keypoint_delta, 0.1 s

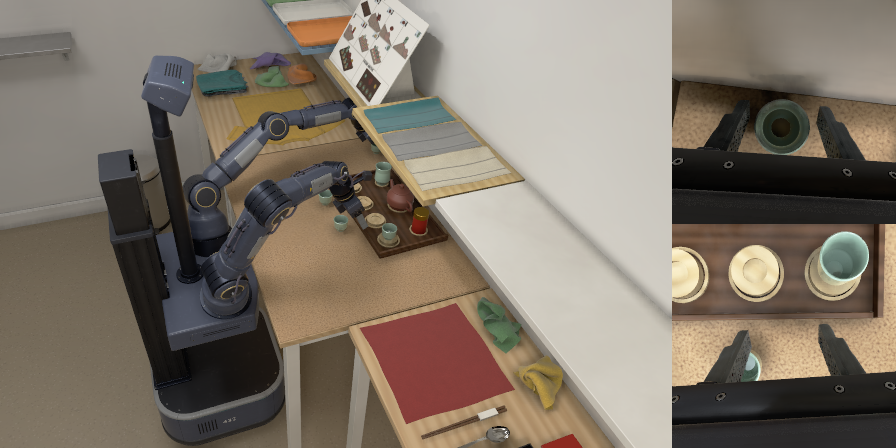R 108 1112 1323, 39 91 18, 44 -1 -90, 67. L 210 1159 1834, 53 82 21, 37 0 -93, 67. Base. Camera 1993, 2 65 76, 100 -3 0

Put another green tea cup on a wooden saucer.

R467505515491500504499502508 L500500500500500500500500500
